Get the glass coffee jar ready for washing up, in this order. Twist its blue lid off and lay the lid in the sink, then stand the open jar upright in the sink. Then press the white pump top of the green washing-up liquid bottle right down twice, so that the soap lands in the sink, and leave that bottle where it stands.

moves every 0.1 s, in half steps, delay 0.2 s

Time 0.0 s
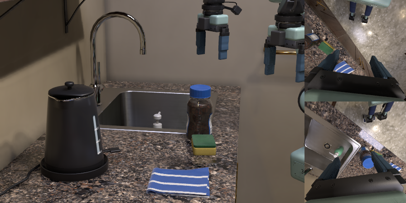C516 R545573647500600500557500418094e615533666 L584573573500600500557500418094e656536571

hold
R497504494500516500500 L495510513511490500500
R495508486500542500500 L486526529527472500500
R490512477500566500500 L478540547544458500500
R488514473500578500500 L474548554552448498500
R486516473500582500500 L472548558557446499500
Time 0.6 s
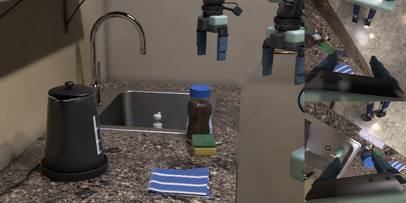C516 R544574646500600500546500411094e615533666 L583576575499600509564507423094e656536570

R487516474500582500500 L471548557557444499500
R487516474500582500500 L468546557557446499500
R488516473500582500500 L468544557557446499500
R488516473500582500500 L467544555557446499500
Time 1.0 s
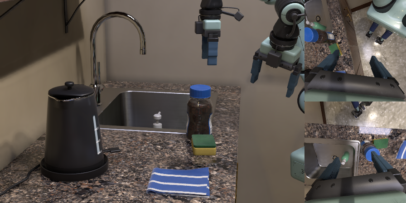C516 R542577642500600500500500400094e611533666 L578584585492592538583527452094e657537567

R487516471500582500500 L465542554555444501500
R487516471499582501500 L467544552555444501500
R487516471499582501500 L465542551557444499500
R488516473500582500500 L465542551557446499500
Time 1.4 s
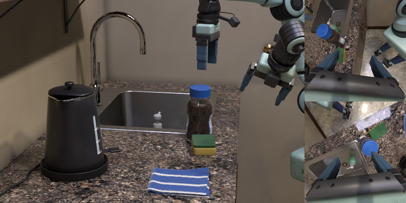C516 R540579637500600500454501411094e608535667 L572591594477576561593536490094e659537563

R488516473500582500500 L463540548557446499500
R488516473500580500500 L463542542555446501500
R488514473500580500500 L463542540554446499500
R488514473500578500500 L463544534552446498500
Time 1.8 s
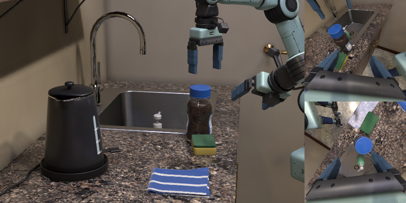C516 R538582632500600500419500442094e603537668 L566598603456554572589533531094e661537561

R487514474500576500500 L462544530551448499500e457512507
R487514474500576500500 L461544525551450499500
R488514475499576501500e472516505 L461542523548450499500
R491514478500568500500e476514503 L464538514543456499500
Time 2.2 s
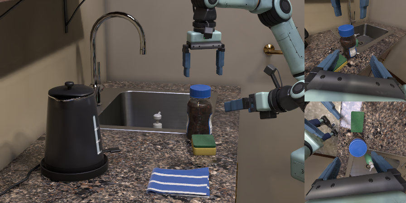C516 R536585628500600500401500483094e598539669 L560605608434532568575517564094e657539560

R493510487500546500500e483510502 L474526507527468500500
R498504491500524500500 L486514499514482501500
hold
hold
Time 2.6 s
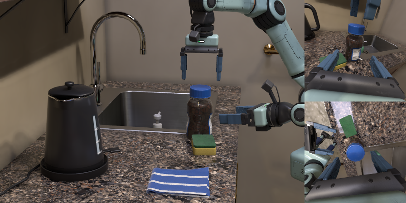C516 R535587625500600500402500519094e593542669 L554611611420518557558501581094e647542563

hold
hold
R499510501 L482504513
R500518500 L464508525
R499528499 L445512540
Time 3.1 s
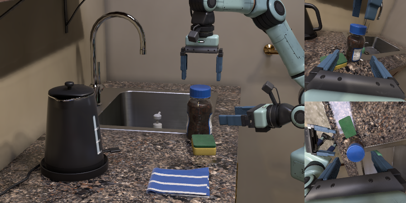C516 R535587624500600500402500521094e593542669 L554611611419517556557500582094e646542564

R499532499 L435514544
R499534499 L432516547
R499534499 L432516547
R499532499 L432516547
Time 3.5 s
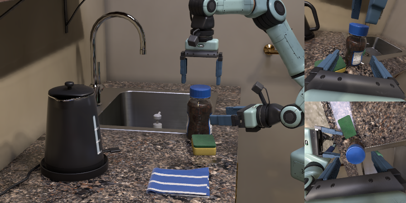C516 R535590624500600500402500520094e593542669 L546613616419518556557500582094e639545568

R499530499 L433514545
R499524499 L442512540
R501520499 L455510531
R501512499 L472506517
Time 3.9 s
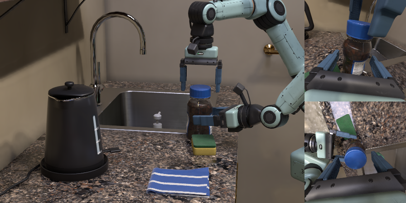C516 R534596624500600500402500520094e593542669 L534616624419518556557500582094e630550573

hold
hold
R500500500500500500460 L500502500500500500460
R500500500500500500460 L500502500500500500460
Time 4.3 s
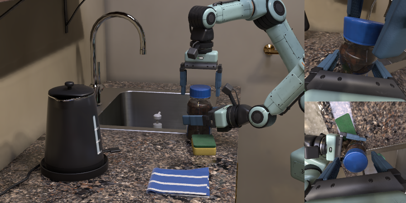C516 R534599624500600500402500520094e593542670 L528617628419517556557500582094e626554576

R500500500500500500460 L500502500500500500460
R501502499500500500490 L497502500500500500490
R501502499500500500490 L497502500500500500490
R501502499500500500490 L497502500500500500490
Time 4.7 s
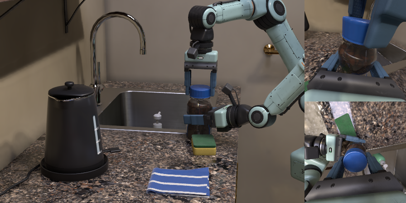C516 R534598624500600500402500521065e594541670 L529617628419517556557500582082e626554577

hold
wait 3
R501502499500454497500
R501500499501406499500
R501500499501366499500
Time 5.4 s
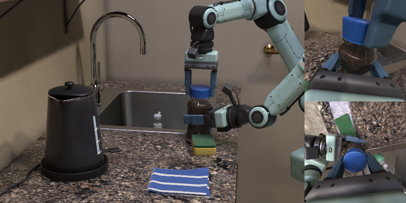C516 R534598624499600500402499521065e594541670 L529617628419517556557500582082e626554577

R501500499500352500500e494506508
R499500499500352500500 L499502501
R499500499499354501500
R496500498497354503500
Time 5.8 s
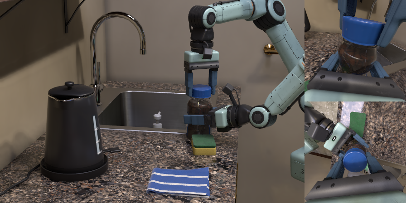C516 R535598624501600501408501461065e593542670 L529617628418517555556501583082e626554577

R497500497497354503500e500502511
R497500497496354501500
R497500494496356501500
R497500494494356500500e492508515
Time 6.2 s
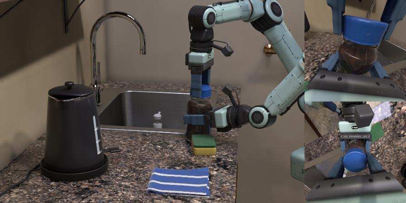C516 R535598624501600502468502405065e591543671 L528617628419517556557502582082e626554577

R499500493494354500500
R500500494493354498500e484518523
R500500494493354498500
R502500496494354497500e475530529
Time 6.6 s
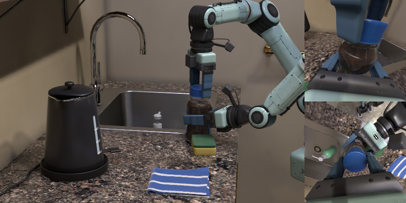C516 R534598624500600503548502413065e589545674 L528617628419517555557501582081e626554577

R503498494496354498500
R503498494497354497500e463540528
R503498494497356497500 L500498503
R503498494496356496500
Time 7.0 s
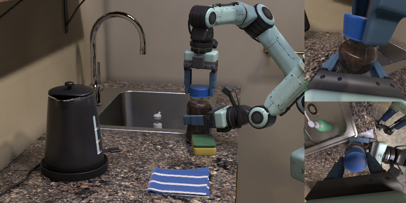C516 R534598624499600502598501478065e585549677 L528617628419517556557501582081e626554577

R504498496497356497500
R504498496497354497500e474530513
R504498496497354497500e487516507
R503498497499354496500e496504501
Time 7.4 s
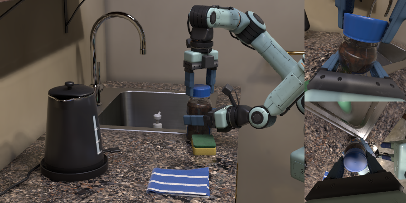C516 R534598624499600501582500557065e579556681 L528617628419517556557500582081e626554577

R503498497499354496500e499502499
R504498496500354497500e499502499
R503498497500362497500
R503492497499402499500
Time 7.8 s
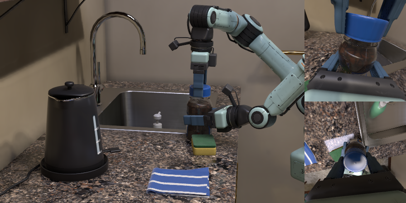C516 R534598624499600501512500599065e578557682 L528617628419517556557500582081e626554577

R501488499499446499500
R501488499
hold
hold
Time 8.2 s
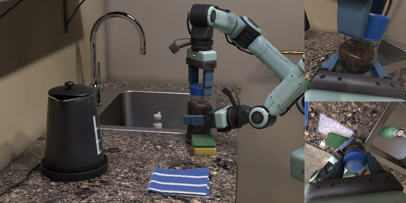C516 R534597624500600500451500587065e576559682 L528617628419517556557500582081e626554576

hold
R501474499
R501452504500504500500 L500498503500500500513
R500438530500522500500
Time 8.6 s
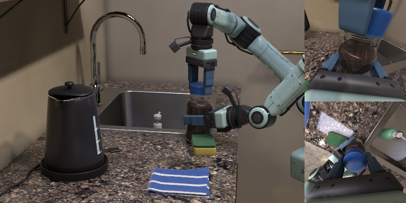C516 R534596624500600500449500586065e576559682 L528617628419517556557500582081e626554576

R496444564500546500500e548460513 L503500500
R493468599500570500500e567454534 L516498488
R492490619500584500500 L532494479
R492510633501596499500 L554488461
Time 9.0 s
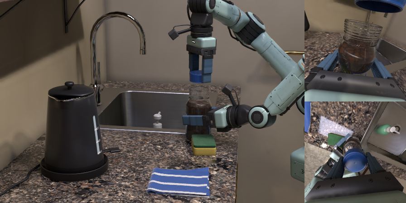C516 R534587630500600500463500593065e580556681 L529617628419517556557500582094e626554577

R492520641501604499500 L570484449
R490528648501610499500 L582482441
R491540653500614500500 L584482441
R493554648500614500500 L577484445500498500500
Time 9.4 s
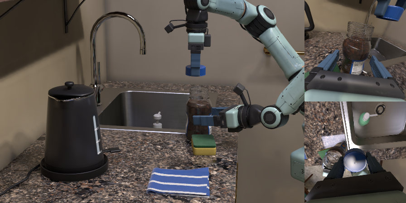C516 R532588652500600500518500598065e591551690 L538615621419517556556500583094e631550573

R493568643500614500500e542516557 L566490450500490500500
R492580636501614499500e535516547 L545496464500488500500
R491588631501614499500 L525500480
R491592628503614500500
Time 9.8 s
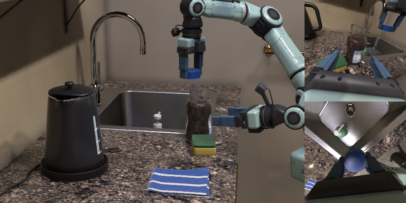C516 R530597676500600499575500566065e599552701 L550613612417517553554500584094e641544566

R489594624501614501500
R484602615501602501500 L500500500
R475612602500584500500
R463624583500558500500
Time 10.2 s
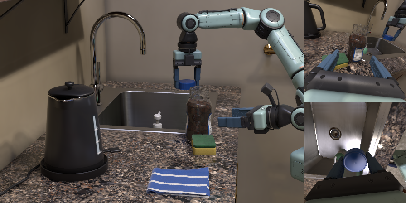C516 R528615700500600500600500499065e603556708 L552613611416517551552500586094e644543565

R452634560
R447640543
R445644532
R451646524
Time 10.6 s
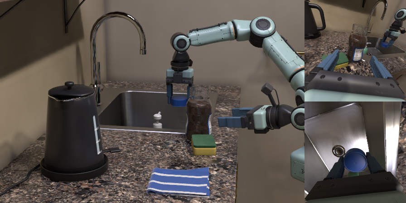C516 R523634711501600499596499473065e598563711 L552613611416517551552500586094e644543565

R460648515
R474640507e464586517
R487626501e475574515
R496602498e484560512
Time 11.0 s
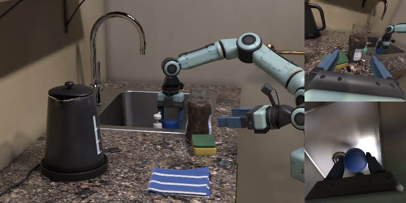C516 R515658716501600499596499473065e588578715 L552613611416517551552500586094e644543565

R499576499e488544508
R500548500
R499524499
hold
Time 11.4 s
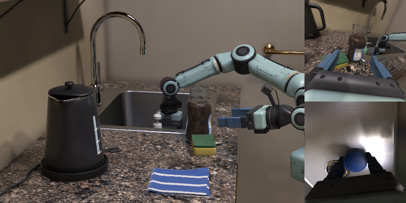C516 R514675716500600500596500474065e584589717 L552613611416517551552500586094e644543565

hold
hold
R501504499500500500513
hold
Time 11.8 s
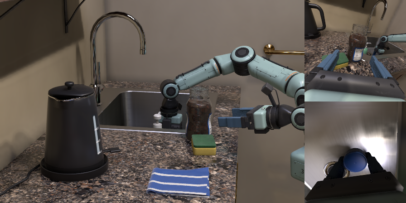C516 R514676716500600500596500473065e584591718 L552613611416517551552500586094e644543565

hold
R500482500
R500456500
R500418500
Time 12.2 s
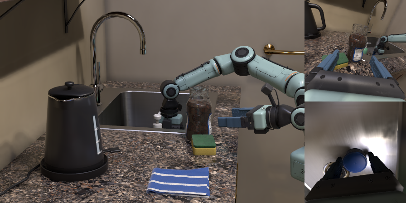C516 R514677716500600500596500473078e584591718 L552613611416517551552500586094e644543565

R501388499
R512368492e526428487
R525358485
R540356479
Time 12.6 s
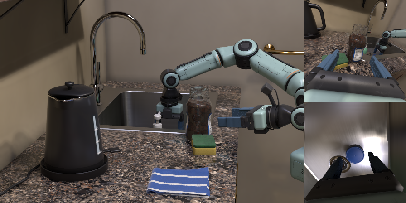C516 R514663715500600500596501473078e586584717 L552613611416517551552500586094e644543565

R552358474
R557362461499496499500e561404468
R554366450499490499504e558412463
R545372431499472499500e548428461
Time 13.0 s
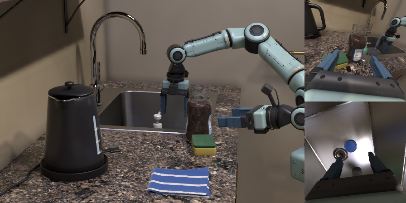C516 R521639712499600501596501473078e593569713 L552613611416517551552500586094e644543565

R532378414499450499508e534444463
R521386399499430499500
R513390390497422500503
R509396386497418497500
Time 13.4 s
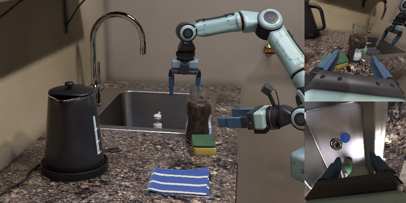C516 R528618701499600500600501491086e602555707 L552613611416517551552500586094e644543565

R509396383497420497504
R508400379497418497500
R508404376497418500500
R508418370499416499500
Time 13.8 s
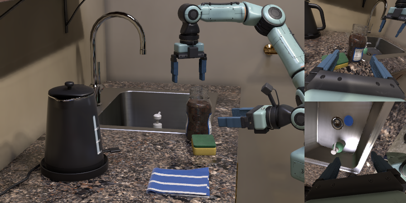C516 R530600682501600499593500537093e602551702 L552613611416517551552500586094e644542565

R508432364499416499500
R510452357499416499500
R509470353499418499500e464484419
R509484356499422499500e464488419
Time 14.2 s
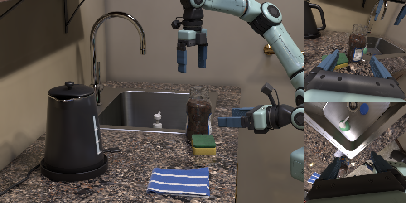C516 R531586660502600499564500577093e596549693 L552613611416517551552500586094e644542565

R508494362499426499500
R508498376499436499500
R506502397497448500500
R503502427499464499500
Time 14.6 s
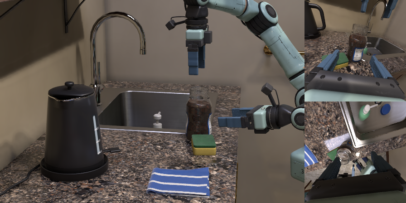C516 R533583636504600500524499597093e589547680 L552613611416517551552500586094e644543565

R502502458499478501500
hold
R500500494
hold
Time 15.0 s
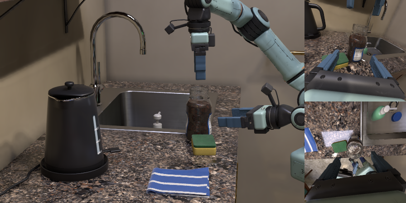C516 R534584624504600500504500600093e582551674 L552613611416517551552500586094e644543565

hold
hold
R500520500
R500540500
R500562503
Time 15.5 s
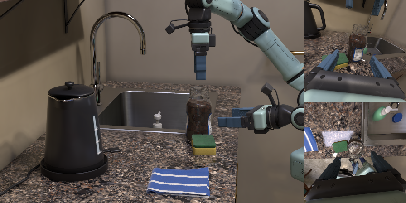C516 R534584624503600500503500600093e582551673 L552613611416517551552500586094e644543565

R500568503
R500562503
R499550501
R499530501
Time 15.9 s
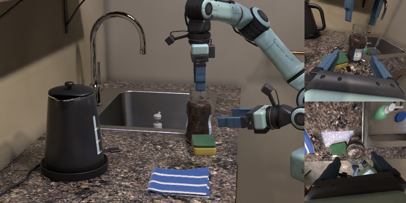C516 R534593624503600500503500600093e582551676 L552613611416517551552500586094e644543565

hold
R500504500
R501500499500500500460
R501500499500500500460
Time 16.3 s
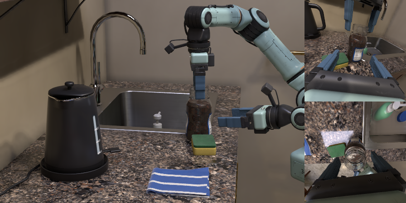C516 R533599624504600500503500600093e582552678 L552613611416517551552500586094e644543565

R500500500500500500460
R500500500500500500460
R500500500500500500490
R499500499500500500490
R500500500500500500490
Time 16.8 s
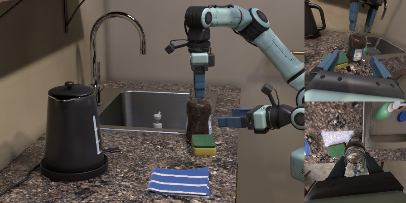C516 R534599624504600500503500600059e582552678 L552613611416517551552500586094e644543565

hold
hold
hold
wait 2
R500476500
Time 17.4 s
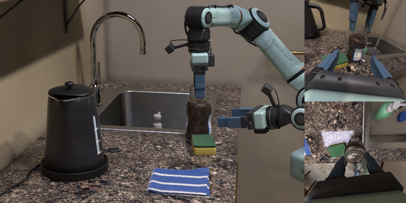C516 R534599624504600500503500600059e582552678 L552613611416517551552500586094e644543565

R498454507500502500500
R493440537500510500500
R489442573500518500500
R483462614500528500500
R480480638500532500500
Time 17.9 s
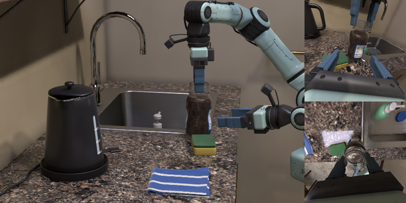C516 R533593626504600500504500600059e583551677 L552613611416517551552500586094e644543565

R478496651501536499500
R477500652501538499500
R478500653503538500500
R478502653501538501500
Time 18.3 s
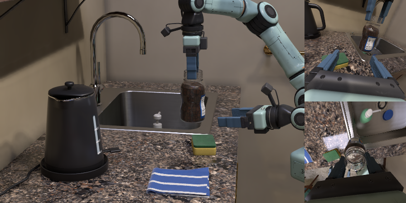C516 R530589646504600498521501598059e591547683 L552613611416517551552500586094e644543565

R480512652500540500500
R480526646500540500500
R482562625500532500500
R485596596500522500500
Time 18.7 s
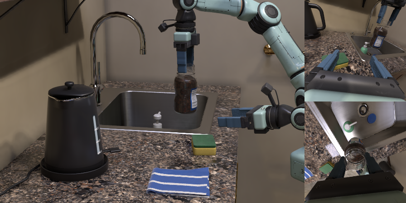C516 R526590672503600498543500590059e595548690 L552613611416517551552500586094e644543565

R493626558
R498642527
R501648507
R501646499e490542539
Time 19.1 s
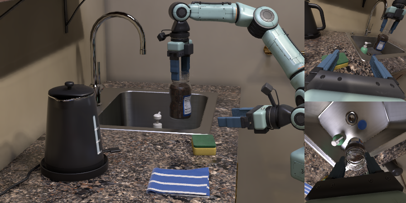C516 R523604690503600497556500583059e595553699 L552613611416517551552500586094e644543565

R500630497e486544535
R500610497e483542529
R501584499500500500500
R501560499
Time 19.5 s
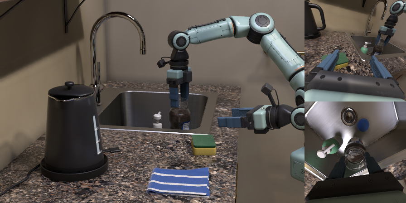C516 R523629691503600498557500583059e594560705 L552613611416517551552500586094e644543565

R501532499
R501512499
hold
hold
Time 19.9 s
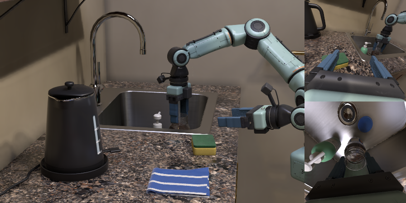C516 R523641691503600498556500583059e592564708 L552613611416517551552500586094e644543565

hold
R500506500500500500523
hold
R500504500
